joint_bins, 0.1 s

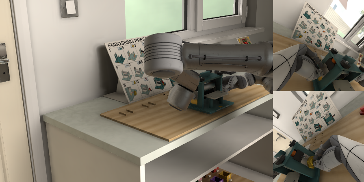R joints 24 60 -50 126 21 -18 124, 556 -96 811, 0 97 -25, 98 -4 -17, 2, tips 17 40 135, 25 57 135, 7 60 136, -11 43 72. L joints 78 74 -97 129 148 20 15, 561 103 832, -2 -93 -37, -100 2 0, 5, tips 17 -40 134, 26 -61 135, 7 -61 135, -11 -43 71. Torso joints 555. Base. Camera -283 1229 1281, 69 -67 -29, -70 -71 -3

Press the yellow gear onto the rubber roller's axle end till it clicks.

128 128 128 128 128 128 128 13 128 128 128 128 129 128 128 128 128 128 128 128 128 128 128 128 128 128 128 20 128 128 128 128 128 128 128 128 128 128 128 128 128 128 128 128
